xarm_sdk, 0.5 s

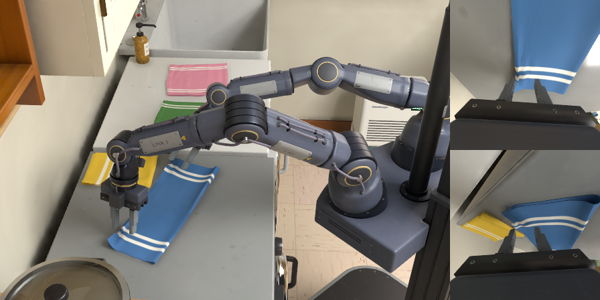R 503 415 40, 6 64 -77, -96 -18 -22, 40. L 377 687 43, -9 19 -98, -90 -43 0, 40. Camera -645 1219 1117, 61 -52 -60, -66 -75 -1
right.set_servo_cartesian([503.2, 414.8, 39.9, -164.2, 37.0, -69.9])
right.set_gripper_position(306)
left.set_servo_cartesian([376.9, 687.1, 42.6, -179.9, 11.9, -64.6])
left.set_gripper_position(308)

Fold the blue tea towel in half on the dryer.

right.set_servo_cartesian([510.8, 406.4, 74.1, -164.1, 37.1, -69.9])
left.set_servo_cartesian([387.6, 687.5, 77.4, -179.9, 11.9, -64.6])
